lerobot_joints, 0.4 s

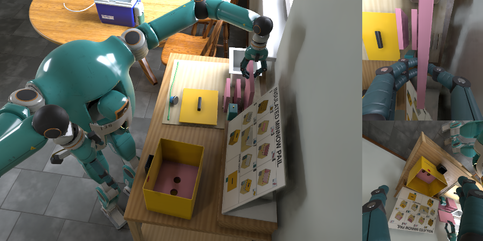R joints 95 75 -42 103 117 -102 -99, 404 -206 1223, 11 29 -95, -94 35 0, 126, tips 0 -75 146, 12 74 147, -12 74 147. L joints 83 96 -66 82 -78 98 43, 427 526 1083, 0 1 -100, 81 58 1, 12, tips 0 15 144, 12 -14 146, -12 -14 146. Torso joints 483. Base. Camera 856 -391 1942, -43 47 -77, 74 67 0
{"right_j1.pos": 95.4, "right_j2.pos": 75.4, "right_j3.pos": -42.3, "right_j4.pos": 103.4, "right_j5.pos": 117.1, "right_j6.pos": -102.5, "right_j7.pos": -99.3, "right_grip.pos": 100, "right_thumb_x.pos": 0.0, "right_thumb_y.pos": -74.9, "right_thumb_z.pos": 145.6, "right_index_x.pos": 11.5, "right_index_y.pos": 73.6, "right_index_z.pos": 146.7, "right_middle_x.pos": -11.5, "right_middle_y.pos": 73.6, "right_middle_z.pos": 146.7, "left_j1.pos": 83.1, "left_j2.pos": 95.8, "left_j3.pos": -65.6, "left_j4.pos": 82.1, "left_j5.pos": -77.7, "left_j6.pos": 97.6, "left_j7.pos": 43.1, "left_grip.pos": 10, "left_thumb_x.pos": 0.0, "left_thumb_y.pos": 14.7, "left_thumb_z.pos": 143.9, "left_index_x.pos": 11.5, "left_index_y.pos": -14.4, "left_index_z.pos": 145.6, "left_middle_x.pos": -11.5, "left_middle_y.pos": -14.3, "left_middle_z.pos": 145.6, "t1.pos": 482.6, "forward.pos": 0.0, "left.pos": 0.0, "turn_left.pos": 0.0}

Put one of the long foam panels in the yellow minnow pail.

{"right_j1.pos": 95.5, "right_j2.pos": 75.4, "right_j3.pos": -42.3, "right_j4.pos": 103.4, "right_j5.pos": 117.1, "right_j6.pos": -102.5, "right_j7.pos": -99.3, "right_grip.pos": 100, "right_thumb_x.pos": 0.0, "right_thumb_y.pos": -74.9, "right_thumb_z.pos": 145.6, "right_index_x.pos": 11.5, "right_index_y.pos": 73.6, "right_index_z.pos": 146.8, "right_middle_x.pos": -11.5, "right_middle_y.pos": 73.6, "right_middle_z.pos": 146.8, "left_j1.pos": 83.6, "left_j2.pos": 102.6, "left_j3.pos": -62.0, "left_j4.pos": 104.1, "left_j5.pos": -71.8, "left_j6.pos": 97.1, "left_j7.pos": 58.9, "left_grip.pos": 0, "left_thumb_x.pos": 0.0, "left_thumb_y.pos": -4.6, "left_thumb_z.pos": 134.7, "left_index_x.pos": 11.5, "left_index_y.pos": 2.2, "left_index_z.pos": 138.8, "left_middle_x.pos": -11.5, "left_middle_y.pos": 2.3, "left_middle_z.pos": 138.8, "t1.pos": 482.6, "forward.pos": -0.1, "left.pos": 0.0, "turn_left.pos": 0.0}
